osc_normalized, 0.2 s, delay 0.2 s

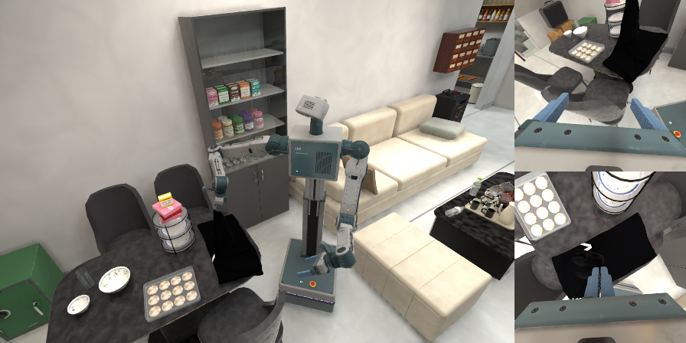R 405 -527 1136, 1 -27 -96, -95 -31 8, 2. L 665 27 1099, 1 -83 -56, -94 19 -29, 110. Camera 1448 114 2162, -79 -28 -55, -29 96 -8

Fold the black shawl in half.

[-0.070, -0.058, -0.136, -0.020, 0.046, -0.029, 0.96, 0.000, 0.000, 0.000, 0.000, 0.000, 0.000, -1.00]
